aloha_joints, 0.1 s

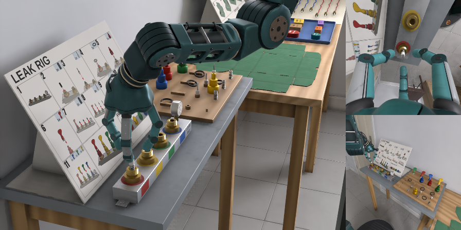R joints -44 24 75 -38 -85 -110, 457 268 93, 0 0 -100, -89 46 0, 45, tips 0 -31 152, 27 16 152, -27 15 152. Torso joints 842. Base. Camera 262 1167 605, 11 -90 -43, -99 -12 0
[-0.765, 0.420, 1.312, -0.659, -1.492, -1.922, 0.31, 0.000, -0.031, 0.152, 0.027, 0.016, 0.152, -0.027, 0.015, 0.152, 0.842, 0.000, 0.000, 0.000]

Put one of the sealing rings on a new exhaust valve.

[-0.765, 0.427, 1.366, -0.657, -1.541, -1.961, 0.31, 0.000, -0.031, 0.152, 0.026, 0.015, 0.152, -0.027, 0.016, 0.152, 0.842, 0.000, 0.000, 0.000]
